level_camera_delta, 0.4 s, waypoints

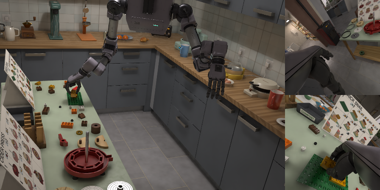R -370 827 1826, 0 100 0, -98 0 -20, 25, tips 15 27 124, 22 67 125, 5 67 125, -12 42 56, -28 39 51. L 392 551 1383, 0 100 0, 18 0 98, 96, tips 15 12 123, 26 -105 124, 5 -106 125, -16 -106 122, -40 -102 103. Base. Camera 1730, 4 40 92, 99 -10 0

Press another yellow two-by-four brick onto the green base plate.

R511508498500492500486t505538483i498479492m500479491r500500500l500500500 L500500500 B500500500
